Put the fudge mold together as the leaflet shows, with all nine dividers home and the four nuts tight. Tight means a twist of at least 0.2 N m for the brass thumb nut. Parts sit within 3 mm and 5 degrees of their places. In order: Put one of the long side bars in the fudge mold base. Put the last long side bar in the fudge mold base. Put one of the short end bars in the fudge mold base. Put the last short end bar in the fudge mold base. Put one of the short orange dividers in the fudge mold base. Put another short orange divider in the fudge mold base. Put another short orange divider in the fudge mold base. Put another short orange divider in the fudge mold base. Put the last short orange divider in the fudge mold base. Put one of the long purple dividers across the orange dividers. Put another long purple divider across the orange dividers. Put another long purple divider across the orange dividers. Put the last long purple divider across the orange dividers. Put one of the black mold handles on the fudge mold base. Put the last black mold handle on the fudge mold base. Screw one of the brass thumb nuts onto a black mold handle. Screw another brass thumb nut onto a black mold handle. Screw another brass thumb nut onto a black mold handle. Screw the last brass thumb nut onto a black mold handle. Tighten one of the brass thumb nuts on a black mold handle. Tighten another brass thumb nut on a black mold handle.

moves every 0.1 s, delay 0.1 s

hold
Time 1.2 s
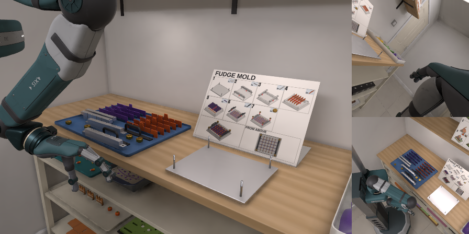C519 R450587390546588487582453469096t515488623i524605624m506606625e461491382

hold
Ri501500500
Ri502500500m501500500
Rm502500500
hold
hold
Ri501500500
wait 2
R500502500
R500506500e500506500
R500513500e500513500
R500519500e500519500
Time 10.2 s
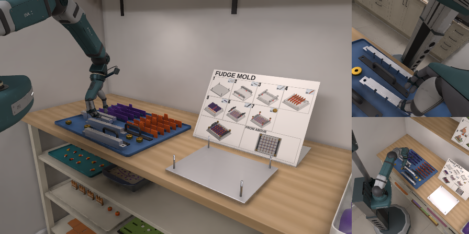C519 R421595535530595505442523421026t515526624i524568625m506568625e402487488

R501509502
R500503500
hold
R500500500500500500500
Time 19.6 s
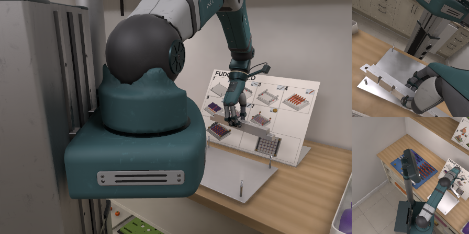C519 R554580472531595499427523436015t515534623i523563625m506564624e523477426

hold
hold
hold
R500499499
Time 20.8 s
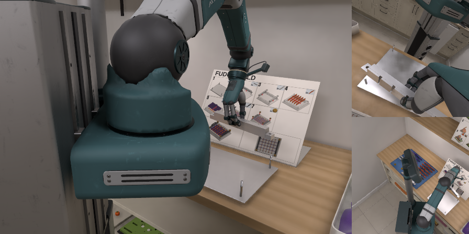C519 R552578470531595500428523435015t515533624i523563625m506563624e522474425

R482501476498498501500
R478504469498498501500
R473506464498497501500
R470507461497496502500
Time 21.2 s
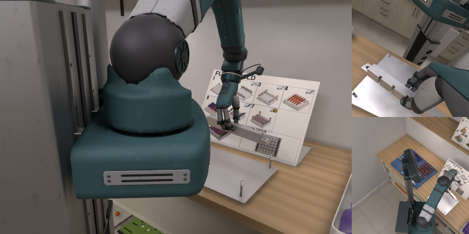C519 R543580459530595499429521432015t515533624i523563625m506563624e519466421

R469507459497496502500
R469507459497496502500
R470506460497496501500
R473507462498496501500
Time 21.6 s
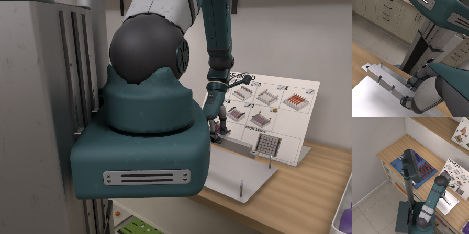C519 R530584442528596497433517427015t515533624i523563625m506563624e513458418

R478508468498496502500
R483508475498496502500
R488508483498497501500
R492507489
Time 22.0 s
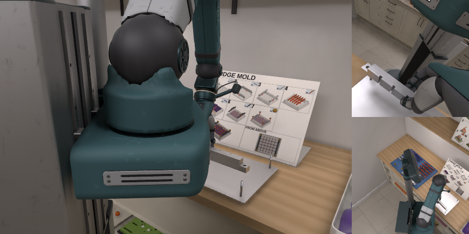C519 R522588431527596496437514423015t515533624i523563625m506563624e510456418

R496505494
R499503498t502522492
hold
R501500500
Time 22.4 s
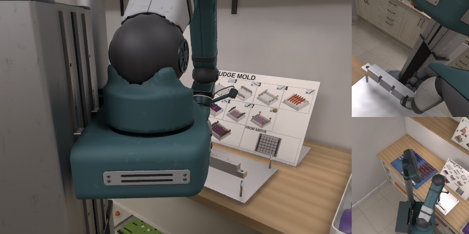C519 R521590430527596496438514423015t515533624i523563625m506563624e509457418

hold
hold
R500501499500499501500
R500503498500498501500
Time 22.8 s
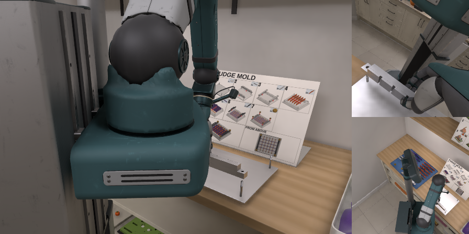C519 R521591430526596496438514423015t515533624i523563625m506563624e510458419

R500505498501498501500
R500505499501498501500
R500505499
R500504499
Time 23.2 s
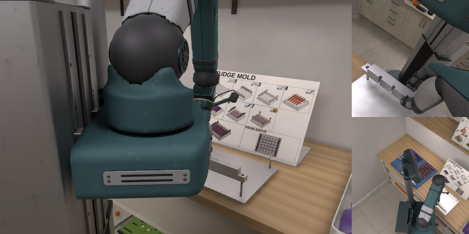C519 R521593429525597497440513422015t515533624i523563625m506563624e510459420

R500502499
R500500499
hold
hold
R500502501
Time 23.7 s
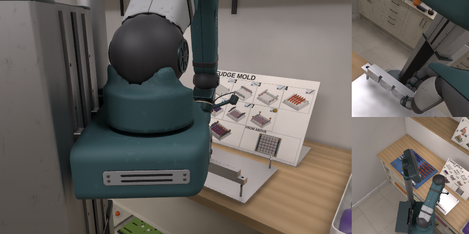C519 R521594429525597497439513422015t515533624i523563625m506563624e511460420

R500505501499500500500
R501506501
R501505500
R501503500
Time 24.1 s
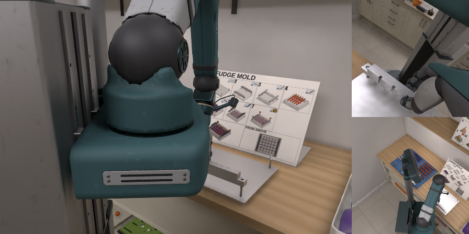C519 R521597429525597496439512422015t515533624i523563625m506563624e511462422

hold
R500500501
R499500501
R499500500
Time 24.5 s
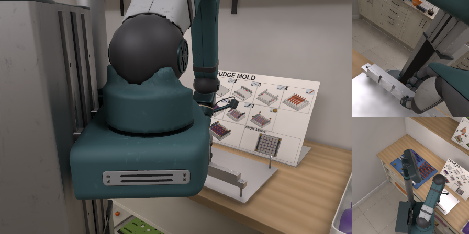C519 R521597429525597496439512421015t515533624i523563625m506563624e511463422

R499500499
hold
R500500499t501521492
hold
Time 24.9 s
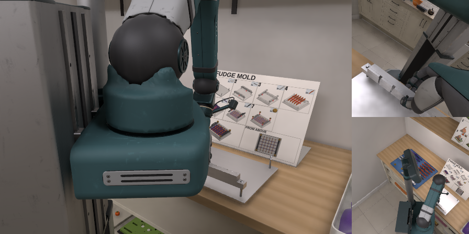C519 R521598429525597496439513421015t515533624i523563625m506563624e511463423

R501499499
R501499500
hold
hold
